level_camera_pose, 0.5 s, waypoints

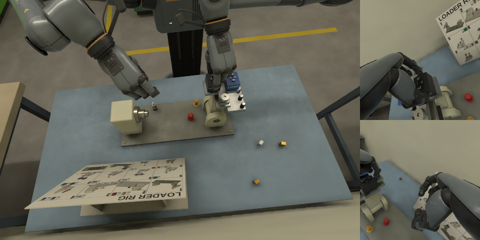R -105 405 277, 34 93 16, 43 0 -90, 17, tips 17 23 107, 26 69 109, 6 44 75, -13 40 66. L 81 456 329, 1 100 -2, -29 3 96, 24, tips 17 -18 123, 26 -72 125, 6 -45 63, -14 -42 57. Base. Camera 752, -5 92 40, 100 5 0
R474601319534593516543500410017t500500500i500500500m500500500r500500500 L520614332501600498471503596024t500500500i500500500m500500500r500500500 B500500500

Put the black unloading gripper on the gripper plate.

R474601319534593516543500410016m500500499 L520615332501600498471503596009t504479495i498521494
